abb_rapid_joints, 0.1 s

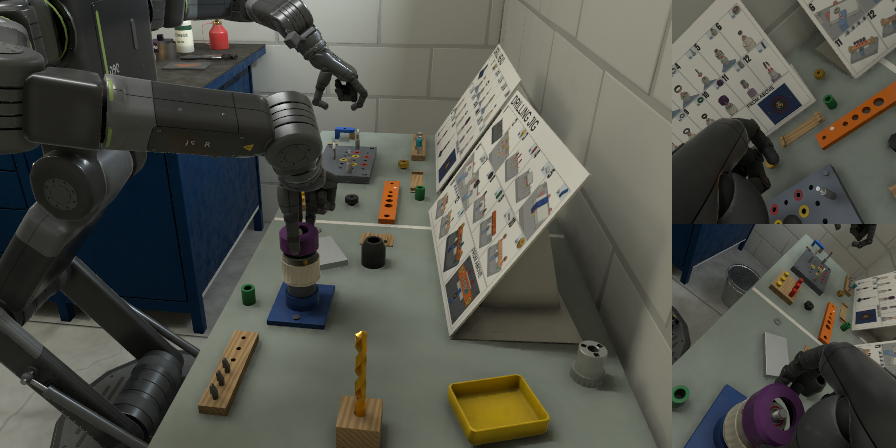R joints 91 61 -104 94 125 -59 -71, 436 -250 933, 0 0 -100, 0 100 0, 52, tips 16 12 124, 24 79 125, 6 79 125, -10 43 56, -22 42 51. L joints 77 71 -82 126 51 -68 62, 432 273 971, 0 -1 -100, -100 0 0, 33, tips 15 -14 108, 16 -80 109, 6 -44 74, -10 -41 66, -22 -40 60. Torso joints 326. Base. Camera 589 -980 1334, -12 88 -46, 99 13 -1
T_ROB_R: MoveAbsJ [91.1,60.6,-103.9,93.6,125.2,-59.1,-71.4], vmax, fine, tool0;
T_ROB_R: g_MoveTo 51.8;
T_ROB_R: Set_thumb [15.6,12.0,124.4];
T_ROB_R: Set_index [23.9,78.9,125.5];
T_ROB_R: Set_middle [5.7,78.7,125.4];
T_ROB_R: Set_ring [-9.9,43.4,55.6];
T_ROB_R: Set_little [-21.9,42.0,50.6];
T_ROB_L: MoveAbsJ [77.2,70.9,-82.4,126.4,51.1,-68.3,62.2], vmax, fine, tool0;
T_ROB_L: g_MoveTo 32.5;
T_ROB_L: Set_thumb [15.2,-14.1,107.8];
T_ROB_L: Set_index [16.1,-79.8,108.8];
T_ROB_L: Set_middle [6.3,-43.6,74.3];
T_ROB_L: Set_ring [-9.9,-40.7,65.6];
T_ROB_L: Set_little [-21.6,-39.5,59.7];
Set_torso [325.6];
Set_base [0.0,0.0,0.0];

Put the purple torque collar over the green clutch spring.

T_ROB_R: MoveAbsJ [90.3,60.7,-103.8,93.5,125.3,-58.4,-71.9], vmax, fine, tool0;
T_ROB_R: g_MoveTo 37.0;
T_ROB_R: Set_thumb [16.2,33.2,121.3];
T_ROB_R: Set_index [22.6,67.8,124.1];
T_ROB_R: Set_middle [5.7,67.6,123.0];
T_ROB_R: Set_ring [-10.1,43.6,55.5];
T_ROB_R: Set_little [-21.2,41.1,51.2];
T_ROB_L: g_MoveTo 32.8;
T_ROB_L: Set_thumb [15.2,-14.0,107.8];
T_ROB_L: Set_index [16.1,-79.9,108.8];
T_ROB_L: Set_middle [6.3,-44.1,74.6];
T_ROB_L: Set_ring [-9.9,-40.7,65.0];
T_ROB_L: Set_little [-21.5,-39.5,59.8];
